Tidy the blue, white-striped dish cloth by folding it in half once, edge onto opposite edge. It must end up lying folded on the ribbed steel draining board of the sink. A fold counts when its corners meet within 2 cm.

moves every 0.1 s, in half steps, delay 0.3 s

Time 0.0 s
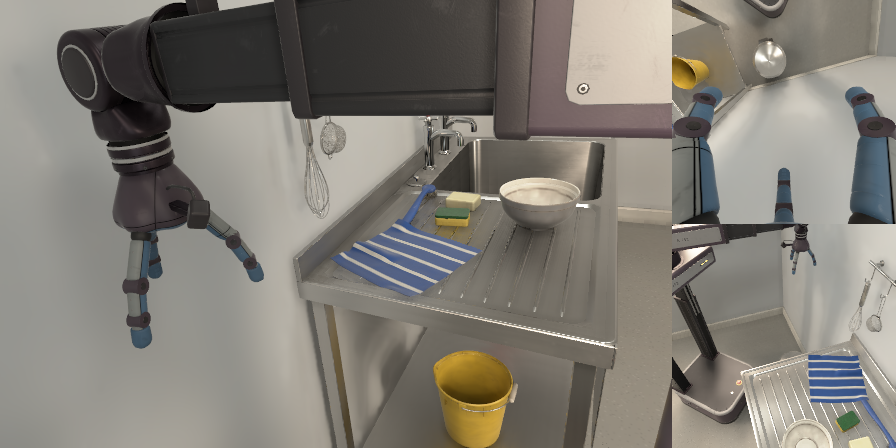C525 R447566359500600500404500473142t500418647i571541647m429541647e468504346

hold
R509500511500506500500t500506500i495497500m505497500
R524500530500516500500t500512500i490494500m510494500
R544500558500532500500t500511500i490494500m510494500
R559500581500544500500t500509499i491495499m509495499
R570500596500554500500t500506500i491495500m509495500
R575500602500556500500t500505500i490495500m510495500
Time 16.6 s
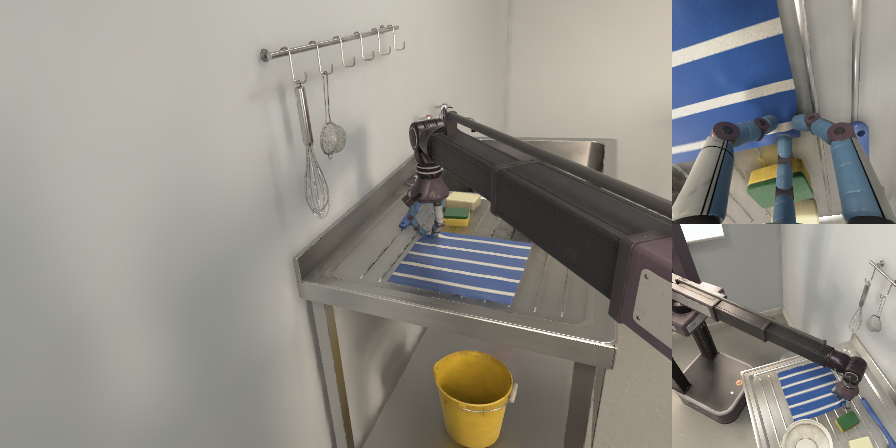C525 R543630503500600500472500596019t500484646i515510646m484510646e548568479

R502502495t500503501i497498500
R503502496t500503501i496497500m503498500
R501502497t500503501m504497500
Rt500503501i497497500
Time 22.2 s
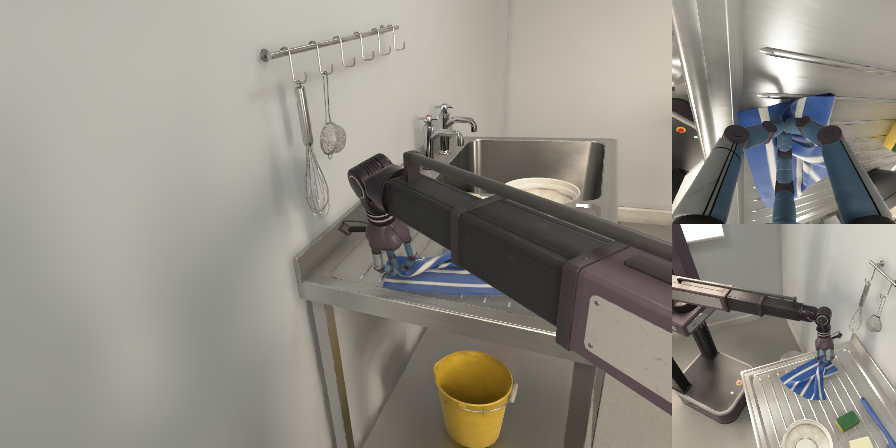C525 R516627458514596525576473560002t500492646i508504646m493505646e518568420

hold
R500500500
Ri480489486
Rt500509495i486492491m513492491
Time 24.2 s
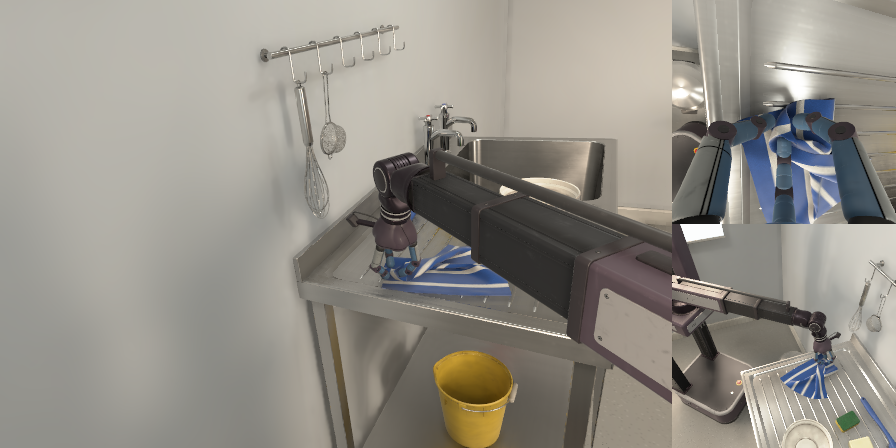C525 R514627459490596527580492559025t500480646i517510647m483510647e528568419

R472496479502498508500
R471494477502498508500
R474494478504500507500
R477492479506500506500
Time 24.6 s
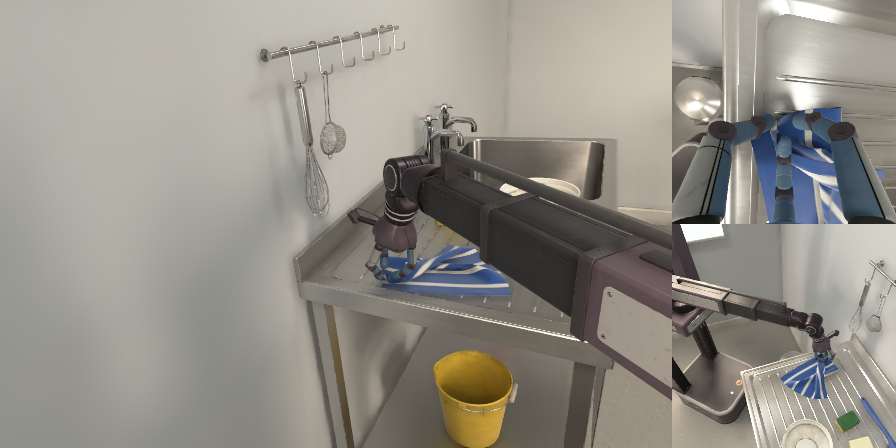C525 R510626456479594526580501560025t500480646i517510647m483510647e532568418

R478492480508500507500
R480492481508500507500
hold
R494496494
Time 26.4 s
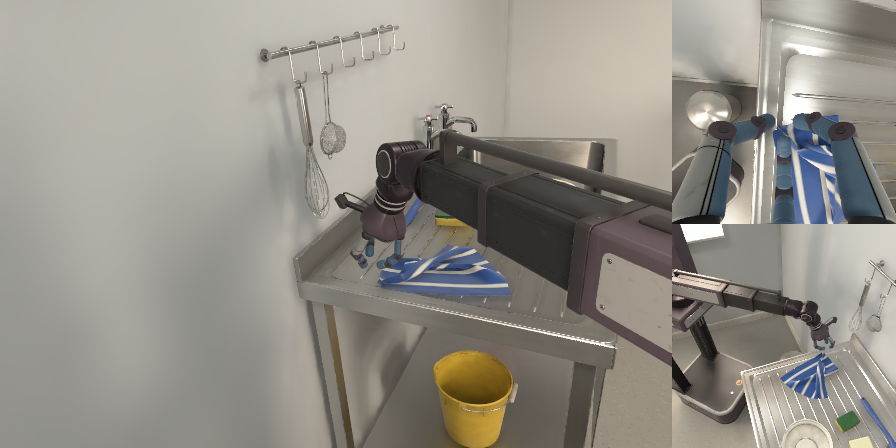C525 R503615451473591531580503561025t500480646i517510647m483510647e530559408

R527506519500484491500t500490501i509505500m491505500
R546510534498474485500t500491500
R557512541496468481500
R566512548495464480500
R566512548495460478500
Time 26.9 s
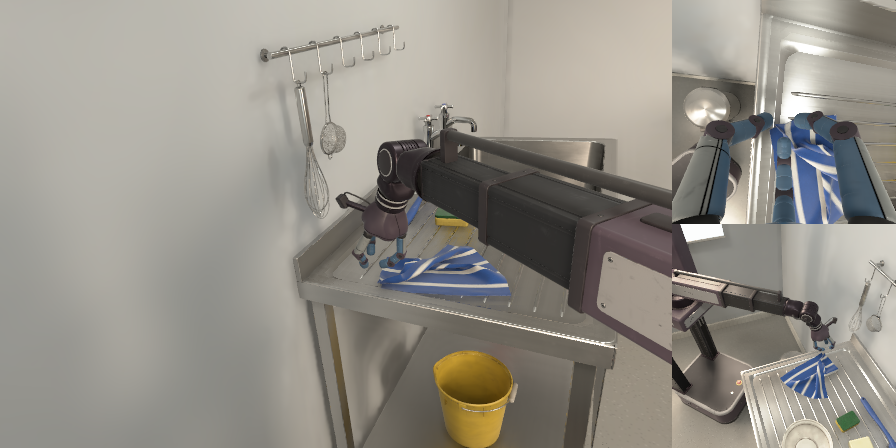C525 R505615452474592530577501564032t500475647i521512647m479512647e531559410

R567510550495460478500
R566510548494460481500
R568508549494460481500
R568508549492460482500
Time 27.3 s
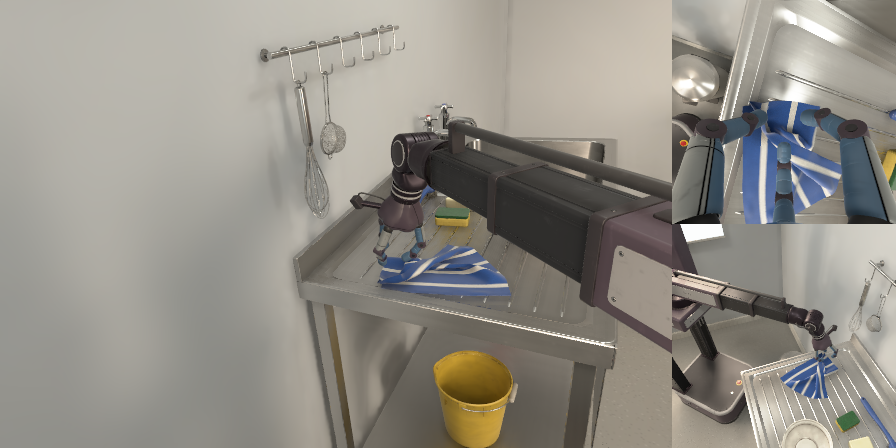C525 R515617459479595524562494578044t500470646i526515647m474515647e537559421

R567506550492460482500
R564506549490460483500
R566506548491460484500
R566504548491458484500
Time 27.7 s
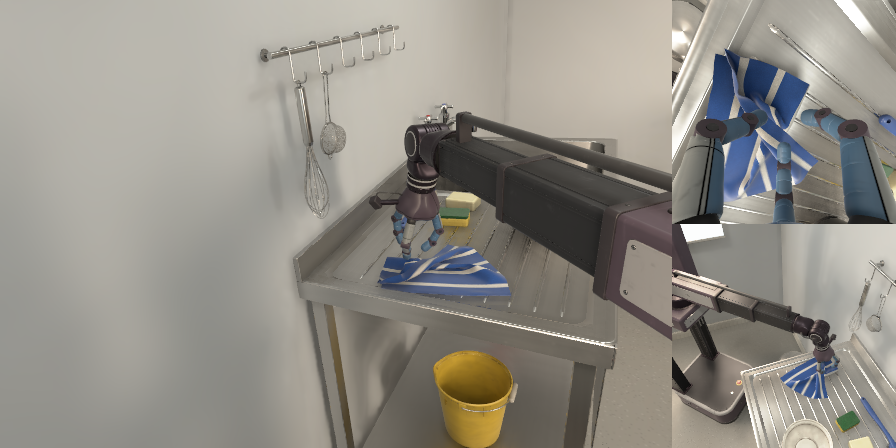C525 R527619468486598516540491591045t500470646i526515647m474515647e543559434

R567504550489458485500
R566502548488460486500
R557502541490466490500
R545502532493472492500
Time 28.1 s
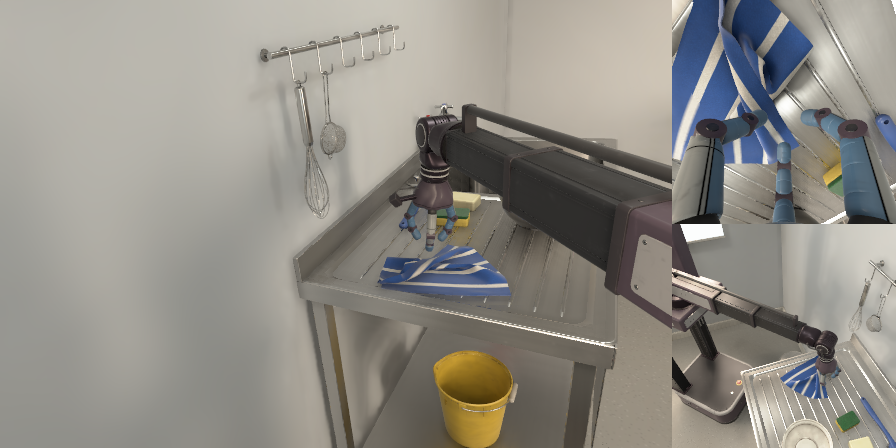C525 R539620476493599508516493599045t500470646i526515647m474515647e549559447

R527500519495482496500
R511500508498492497500
hold
R500500500
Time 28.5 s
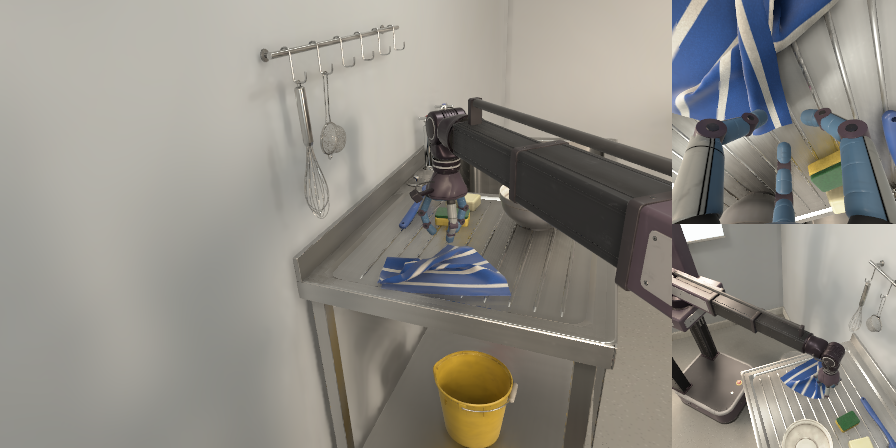C525 R549620484498600501493499600045t500470646i526515647m474515647e555559459

hold
hold
hold
R500504500
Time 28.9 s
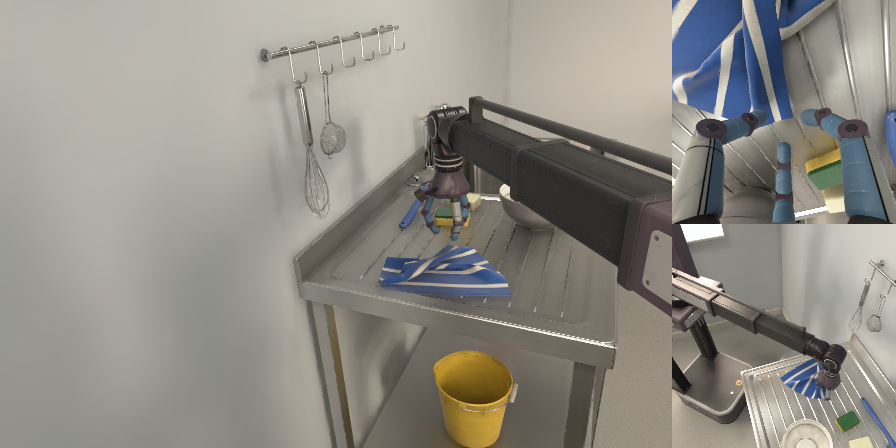C525 R551620485500600500490500599045t500470646i526515647m474515647e555559460

R500518500e500518500
R500534500e500534500
R500546500e500546500
R500544500e500544500
R500528500e500528500
hold
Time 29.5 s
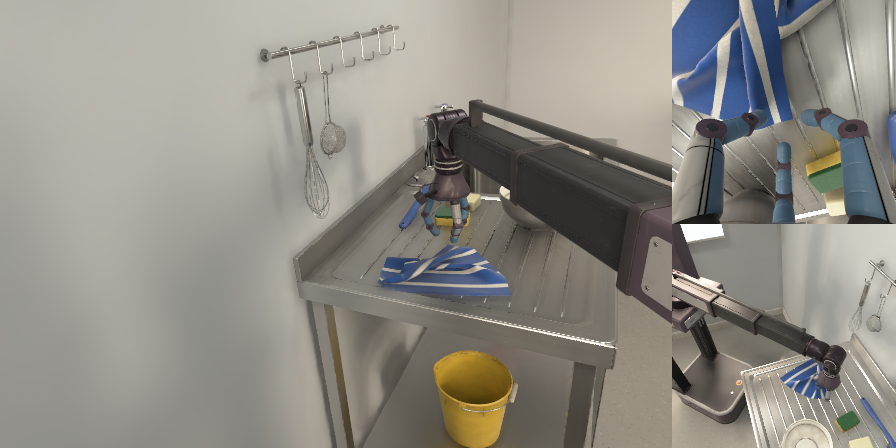C525 R551623485500600500490500599045t500470646i526515647m474515647e555561460

hold
hold
R500500500
R500502500
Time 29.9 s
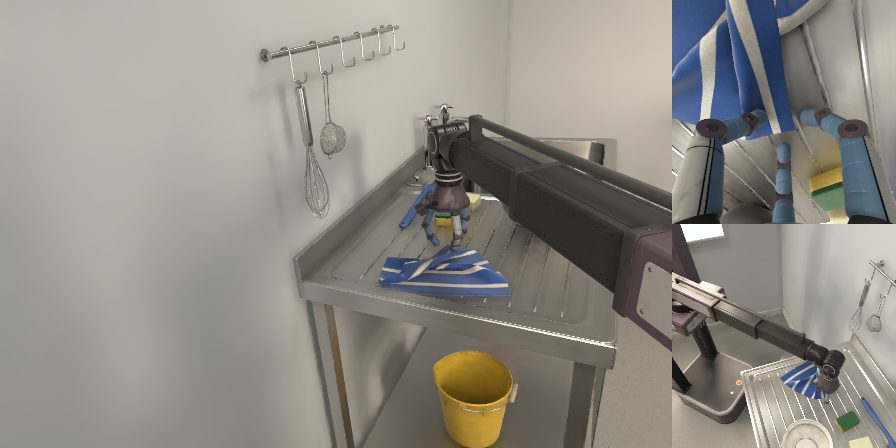C525 R551629485500600500490500599045t500470646i526515647m474515647e555567460

R500504500
R500508500
R500508500
R500508500
R500506500
hold
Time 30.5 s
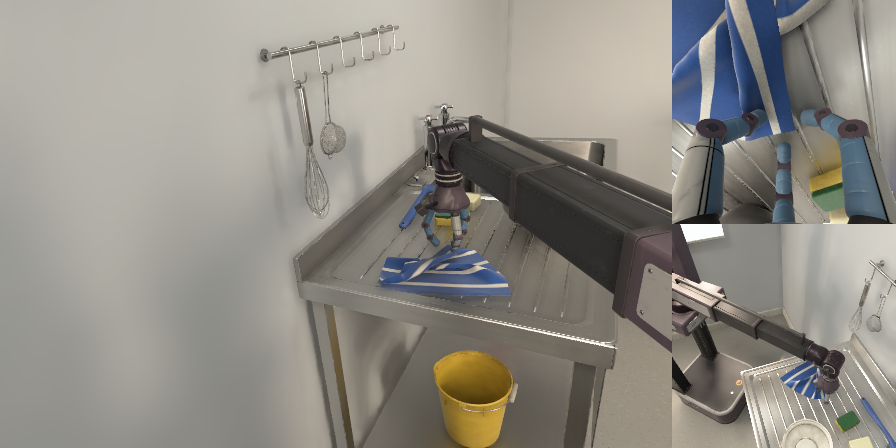C525 R551629485500600500490500599045t500470646i526515647m474515647e555568460

R499502503t500499501
hold
Rt500498501
Ri500499500m500499500
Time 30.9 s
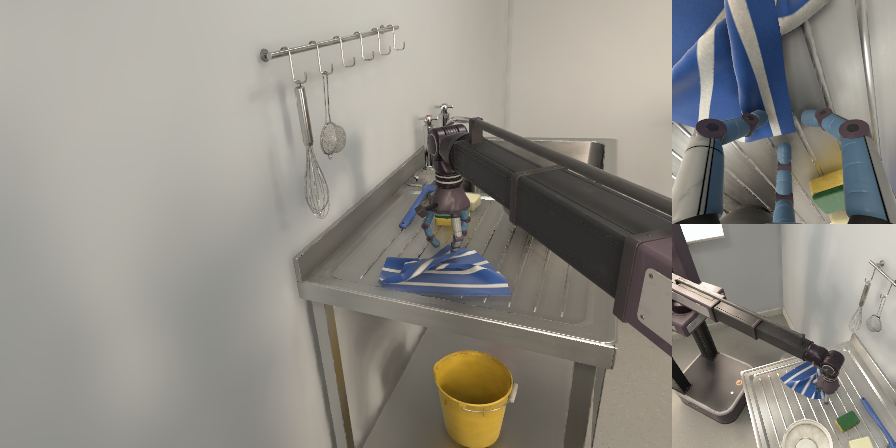C525 R551630485500600501490499599045t500471646i526516646m474516646e555569460

hold
R500502500t500504500i496497500m504497500
hold
R501500497
R501500497t500503501i497498501m503498501
R502500495t500503501i497498501m503498501
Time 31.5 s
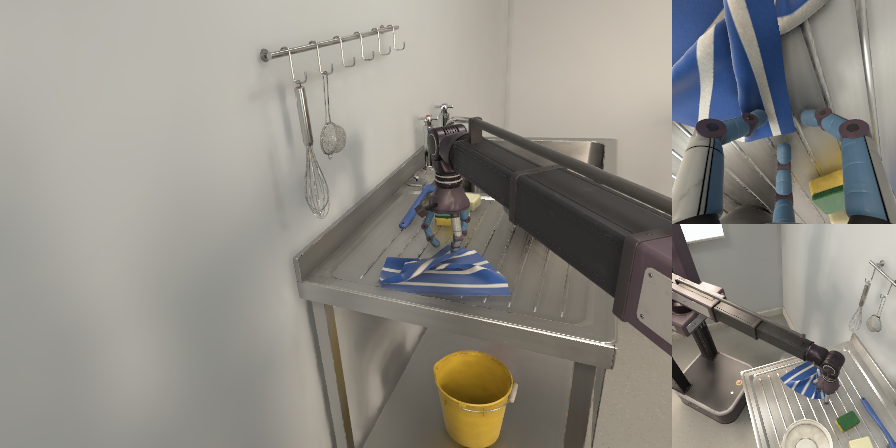C525 R551630485500600500490500599044t500471646i526515646m474515646e555568461

R501502493t500504500i496498500m504498500
R501502493t500505500i495497500m505497500
R501502493t500504500m504497500
R501502493t500503501i496497500m504497500
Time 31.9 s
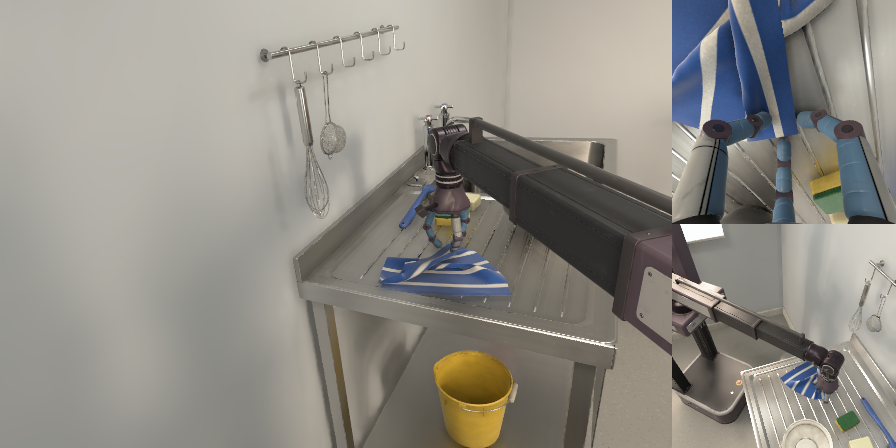C525 R551629484500600500490500599034t500476646i522513647m478513647e555568460

Rt500503501i496497500m504497500
R501500493t500503501
R500500496t500503501i497497501m503497501
R500500496t500503500i497497500m503497500
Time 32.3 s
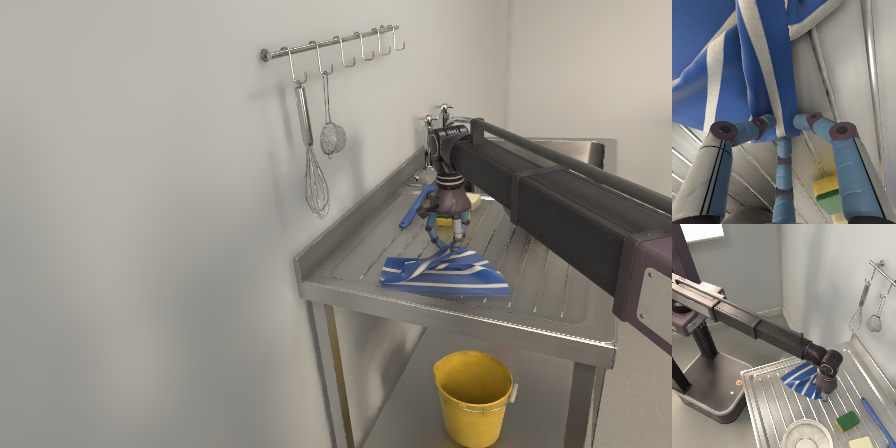C525 R551630483500600500490500599023t500482646i517511646m483511646e555568458

R500502496t500504500i496497500m504497500
R501502493t500504501i496497500m504497500
R501500493t500503501i496498500m504498500
R501500493t500503501i496497500m504498500
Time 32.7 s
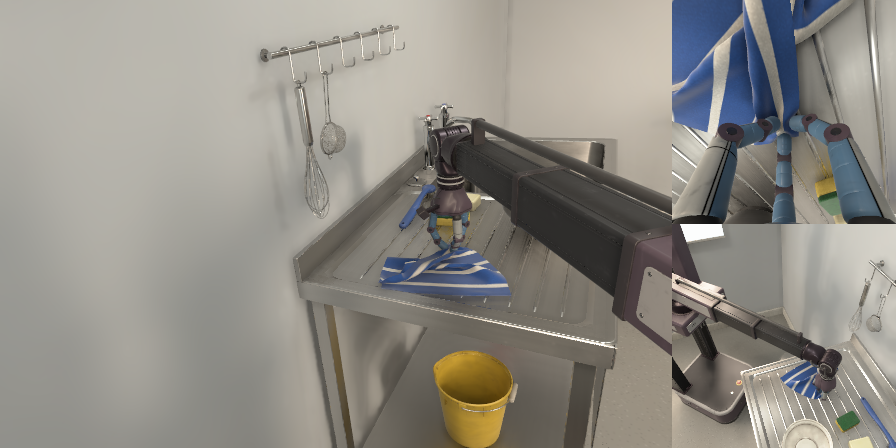C525 R551630482500600500490500599013t500487646i513508647m487508647e556568457

Rt500504501m504497500
R501502497t500505500i495496499
Rt500501500i498497499m502497499
Rt500508496i489492494m510492494
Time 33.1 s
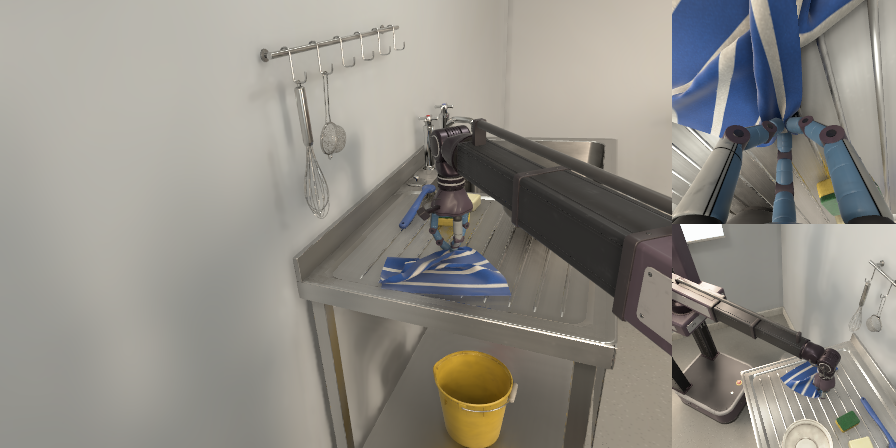C525 R551629481500600500490500599005t500492646i510507647m491507647e556568456

Rt500514492i482487488m518487488
R500504500503500501500t500518489i477485484m523485484
R499502498511500503500
R500500496521500504500
R502496495532500508500t500517490
R503490494537498509500
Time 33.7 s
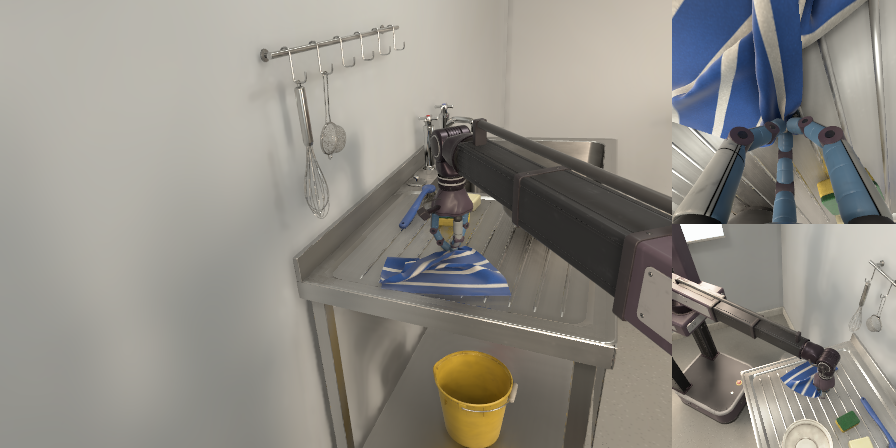C525 R551629481500600501490499599003t500494647i509507647m491507647e556568456

R504484491542496509500
R505476488542496509500
R504472486542496509500
R505468484541496507500
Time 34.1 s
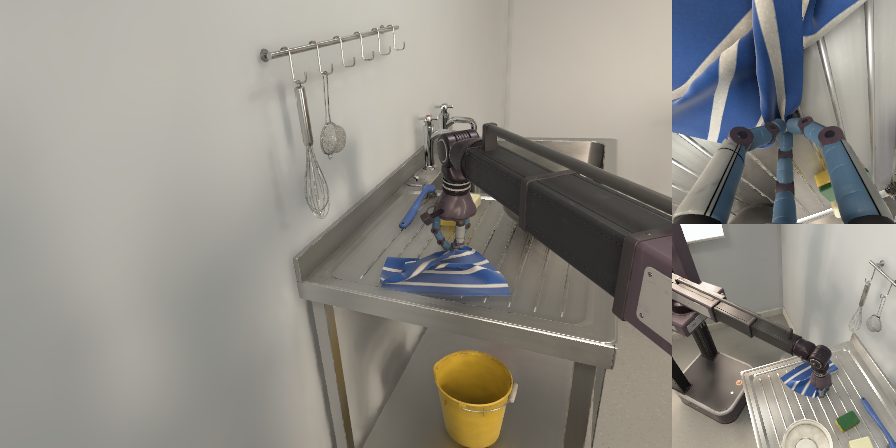C525 R551629480496599516490483598003t500494647i508507647m492507647e558568446

R504464479541496507500
R506458474542496506500
R508454468542494506500
R509450463541492504500
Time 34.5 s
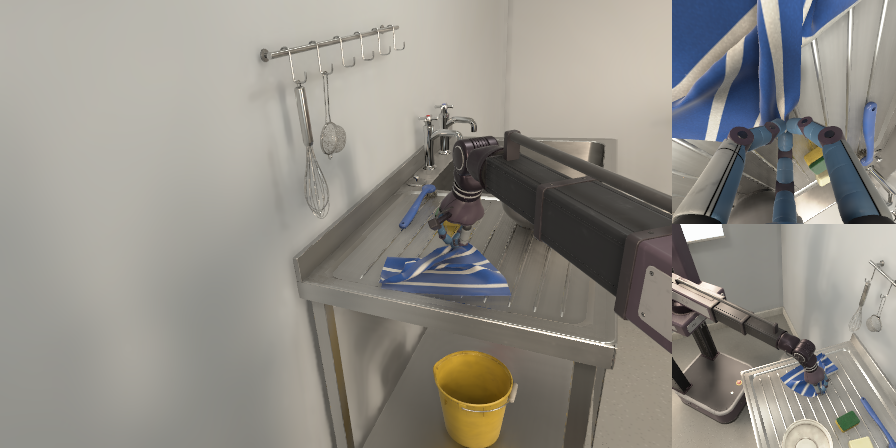C525 R552624479490591540489459591002t500494647i508507647m492507647e562568430

R510450453539492501500
R513452445536492498500
R516458438530492497500
R517468440523492496500
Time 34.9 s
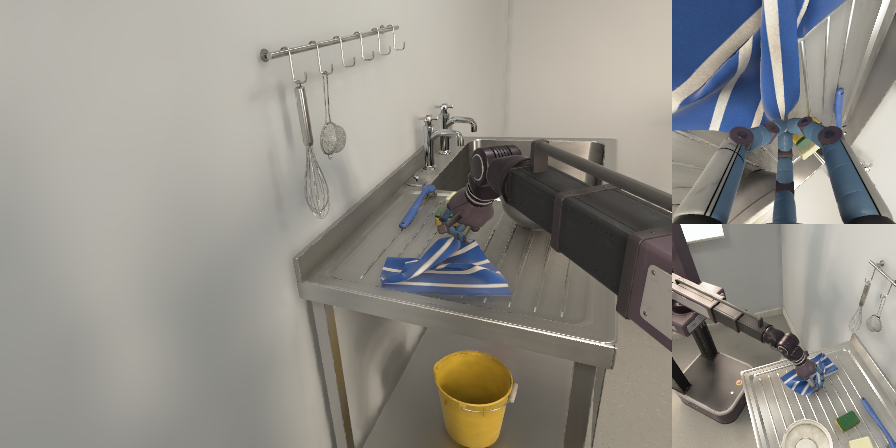C525 R553616474485578560488438578002t500494647i508507647m492506647e566568413

R514478447516492496500
R509488463
R504496479
hold
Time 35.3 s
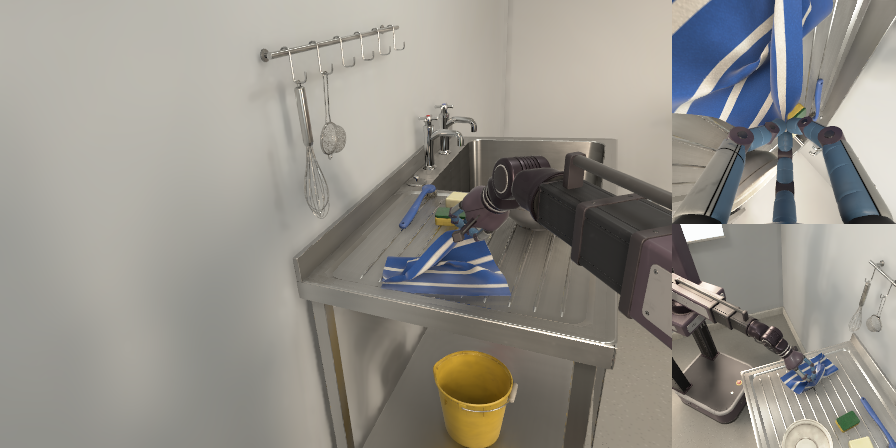C525 R556609465482566573484425564002t500494647i508507647m492506647e570568395

hold
hold
hold
hold
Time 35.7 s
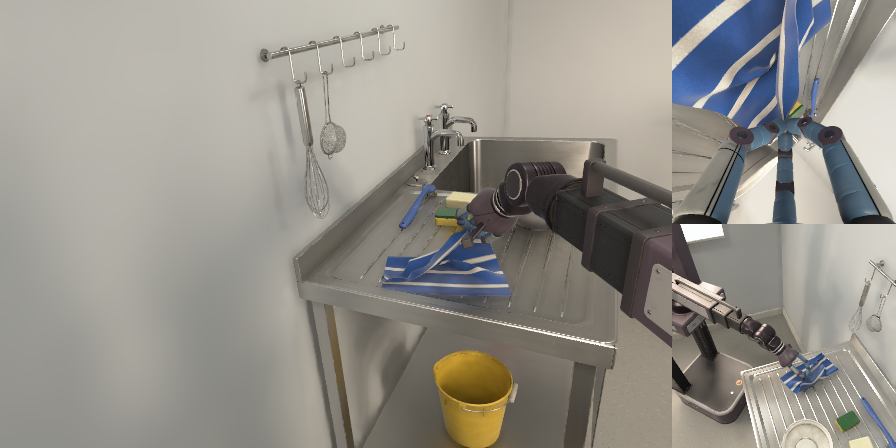C525 R557607460482563575481423561002t500494647i508507647m492506647e572568389

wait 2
R504500486501498497500
R508504470501494493500
R513512449495490487500
R514522439490488483500
R513534442479486479500
R513546454472486479500
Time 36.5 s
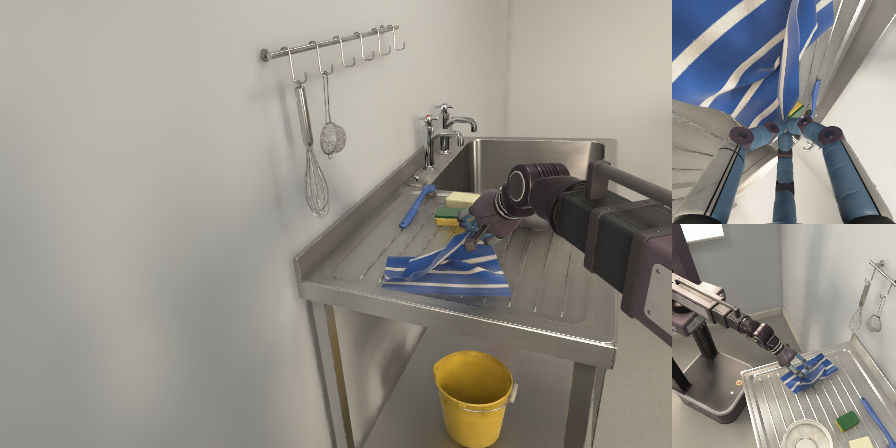C525 R558608457482564575478423560002t500494647i508507647m492506647e572568387

R510552469466486480500
R509552479462486480500
R507550487461488483500
R507546492461488483500
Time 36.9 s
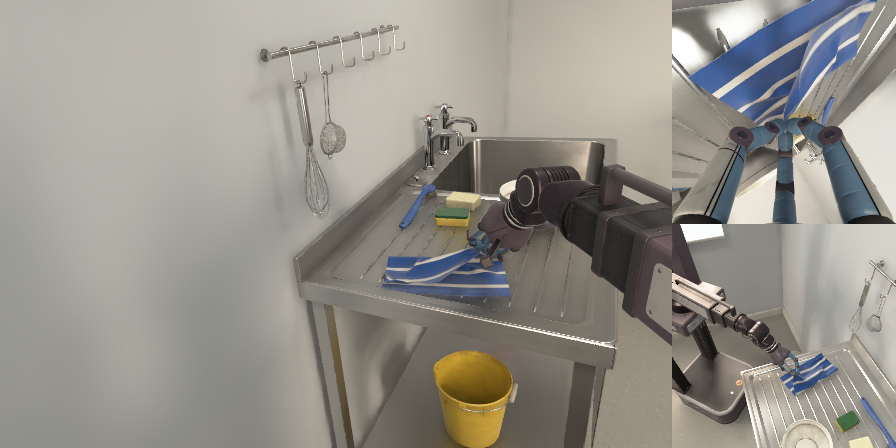C525 R560614447484574565465434566002t500494647i508507647m492507647e573568382

R505542497460490486500
R503536498458490487500
R503528501464494488500
R501518502470496492500
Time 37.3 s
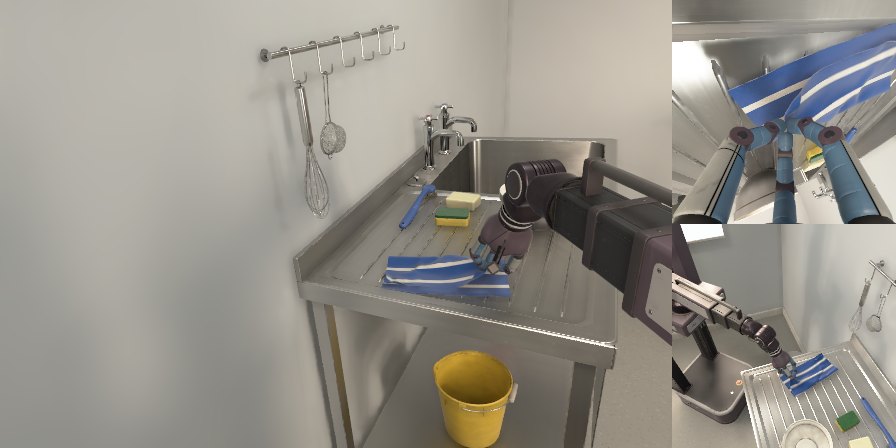C525 R562623444489588545453455576002t500494647i508507647m492507647e572568390

R501510502
hold
R502502499497500499500
hold
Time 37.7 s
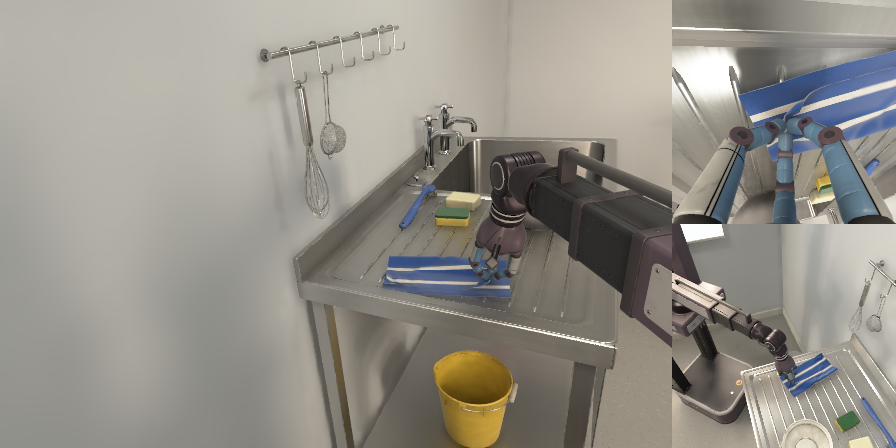C525 R562627444494596526448475581002t500494647i508507647m492507647e570568402

hold
hold
hold
hold
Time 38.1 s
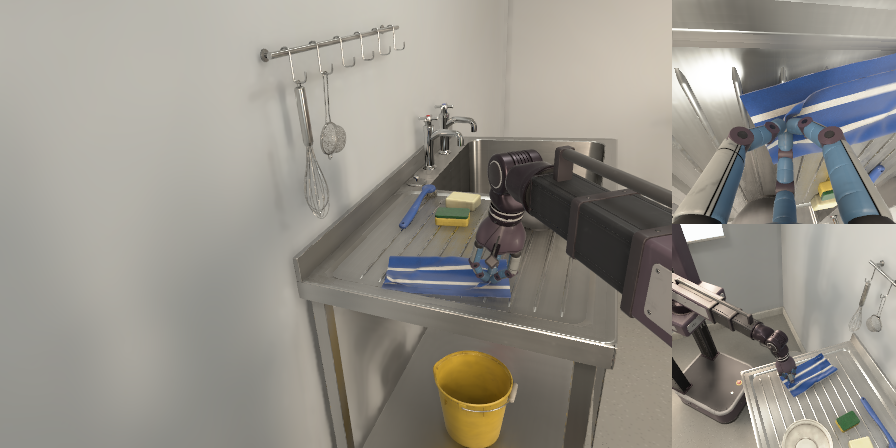C525 R563628443494597524447477582002t500494647i508507647m492507647e570568404

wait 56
Rt500513492i482487488m517488488
Rt500501496i495494494m505495494
Rt500489499i506501499m493501499
Rt500487500i509504500m490504500
Rt500487501i510506501m489505501
Rt500494501i506503501m494503501
Rt500499500m498501500
hold
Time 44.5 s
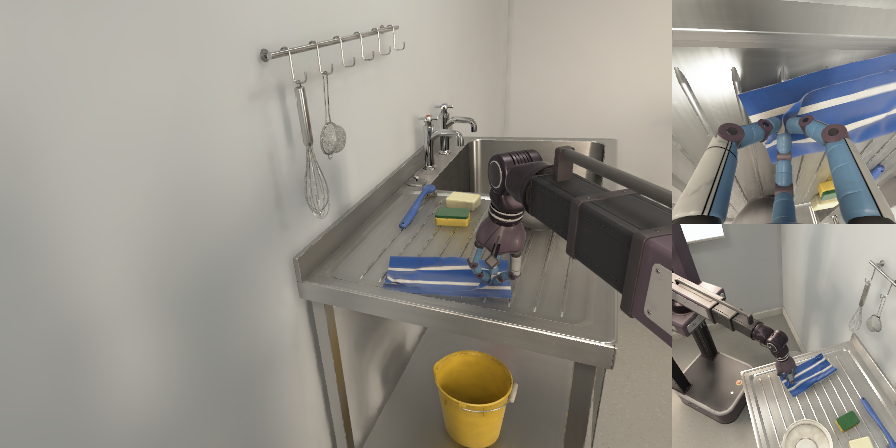C525 R563628443494597524447477582013t500485646i512507646m488507646e570568404

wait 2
R504500503502502487500
R508500502503504473500
R511498503500504463500
R512496500496504461500
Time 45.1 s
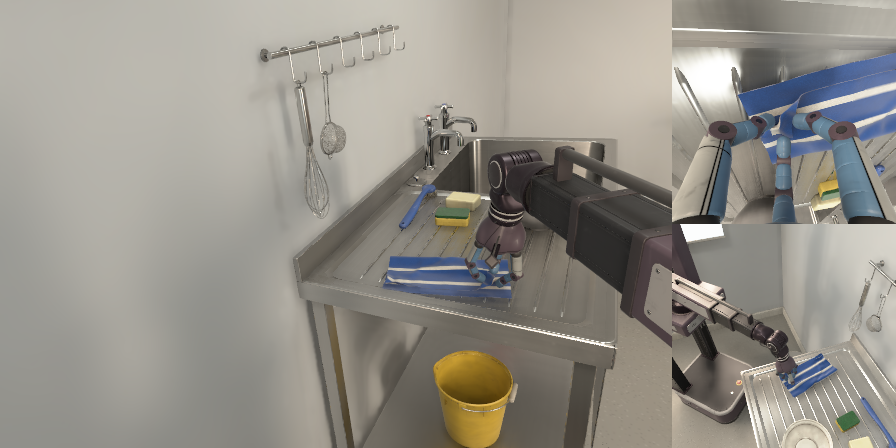C525 R563628443494597524447477582025t500480646i518510646m482510646e570568404

R513494495490504466500
R511494487490504474500
R511494478490504483500
R511496471493502488500
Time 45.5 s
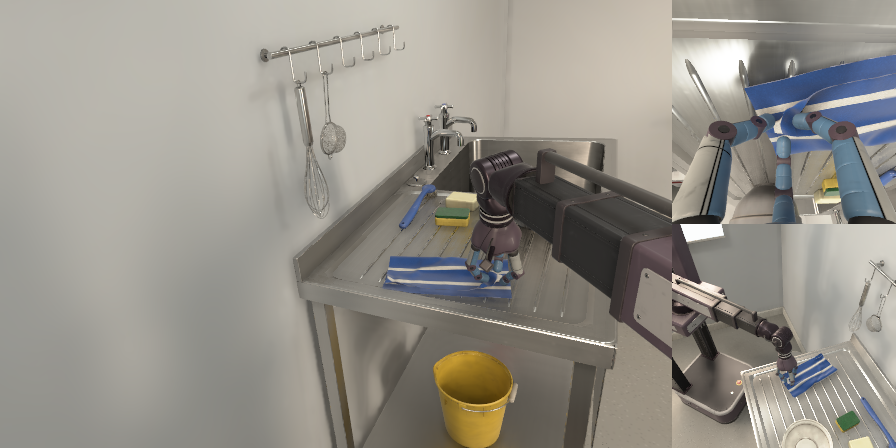C525 R565628444512596524446486583025t500480646i518510646m482510646e562568404

R513496465495502491500
R515498464498500492500
R514496467501500493500
R513494470503500494500
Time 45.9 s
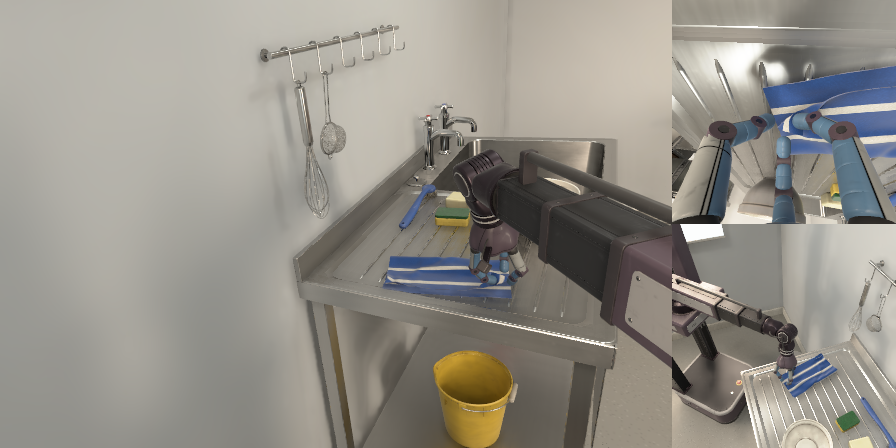C525 R567627441525595519446497584025t500480646i518510646m482510646e557568405

R510492474505500493500
R508490477506500490500
R503492485
hold
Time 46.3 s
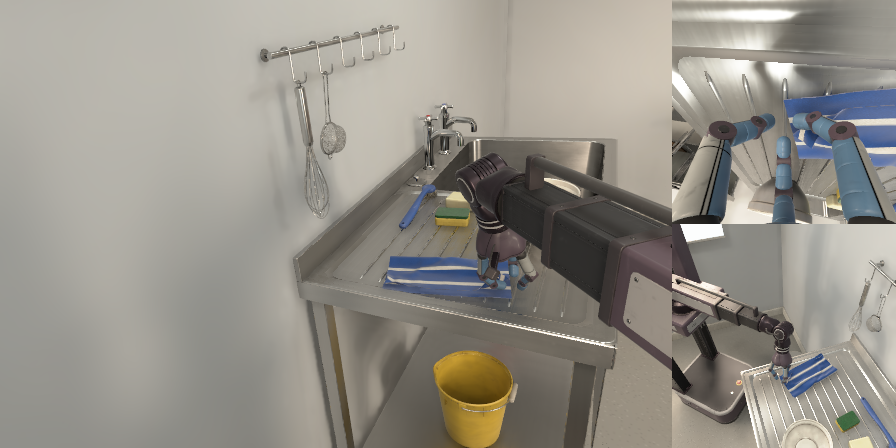C525 R570626435530594519446500584025t500480646i518510646m482510646e558568399

hold
hold
R495494503500502491500t500503500i498499500m502499500
R490486506499502482500t500505500i496498500m504498500
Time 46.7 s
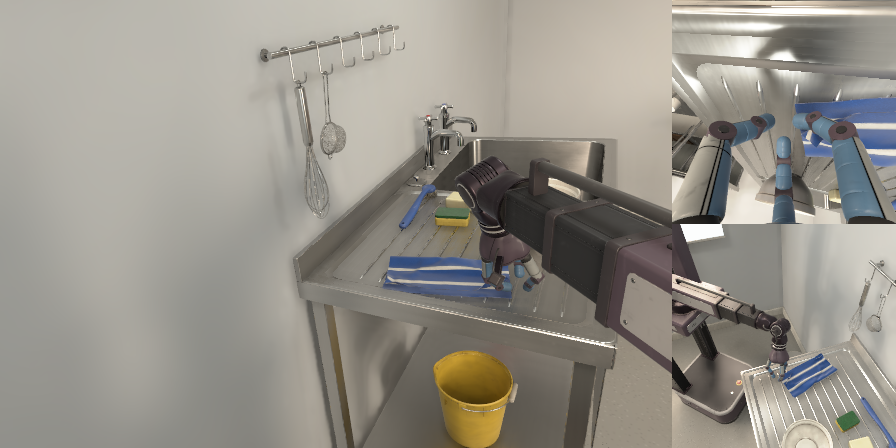C525 R571625432534592521446500584025t500480646i518510646m482510646e557568395

R483480519493504472500i496498500m504498500
R478476531486506467500t500505500i496498500m504498500
R473478547474510469500t500502499i498499499m502499499
R471484555467512477500t500507497i491495496m509495496
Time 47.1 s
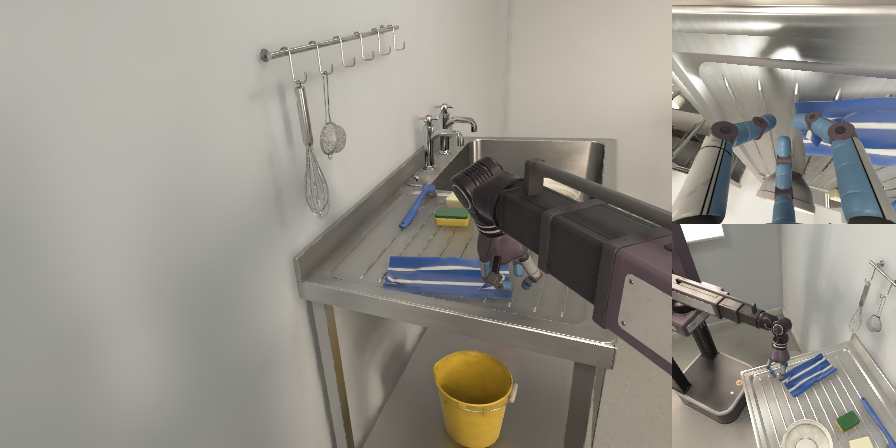C525 R570624432538590521447502585021t500482646i516509647m484509646e554568395

R473492559462512489500t500501499i498499499m502499499
R475500558459512500500t500506498i492496496m508496496
R478506551460512511500t500510496i488493493m512493493
R482512546463512520500t500512494i485491490m515491490
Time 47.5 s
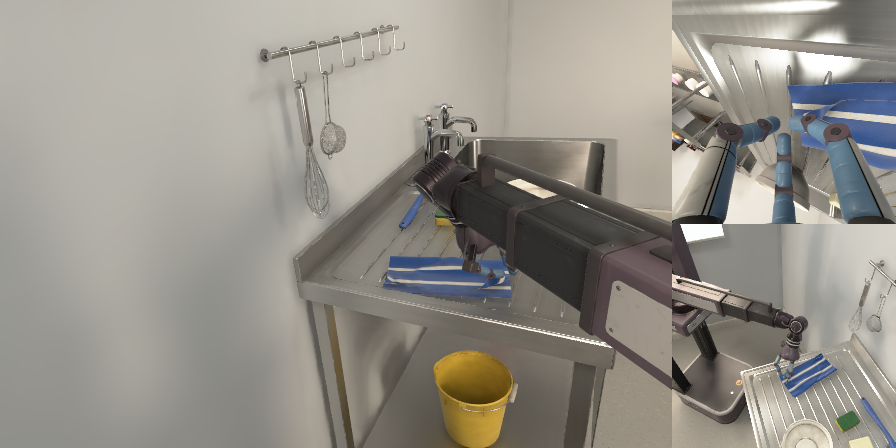C525 R566620438554584508453522585010t500487645i512507645m488507645e542568410

R486518537471510530500t500496502i504502503m496503503
R492522530477510536500t500494503i505503504m495503504
R500524516486508540500
R505526504494506542500
